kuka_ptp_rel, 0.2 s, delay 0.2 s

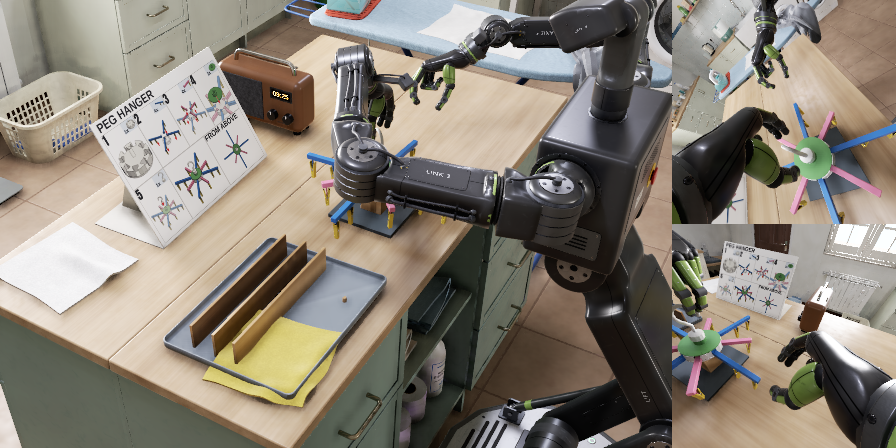R joints 90 80 -91 110 -78 39 -156, 482 -276 172, 0 50 -86, 98 15 9, 38, tips 15 20 124, 24 73 125, 7 74 125, -9 40 66, -21 39 60. L joints 95 20 -81 82 106 -67 -23, 493 -42 215, 1 1 -100, -10 100 1, 52, tips 15 -14 124, 24 -80 125, 6 -81 125, -10 -40 66, -21 -39 59. Torso joints 431. Base. Camera -228 1393 1162, 40 -69 -60, -87 -50 0

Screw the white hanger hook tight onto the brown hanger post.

R: PTP_REL {A1 -0.08, A2 -0.09, A3 -0.05, A4 -0.07, A5 -0.05, A6 -0.10, A7 0.00}
R: GRIP(38.9)
L: PTP_REL {A1 4.24, A2 -0.90, A3 -4.64, A4 5.81, A5 -12.49, A6 -1.42, A7 29.26}
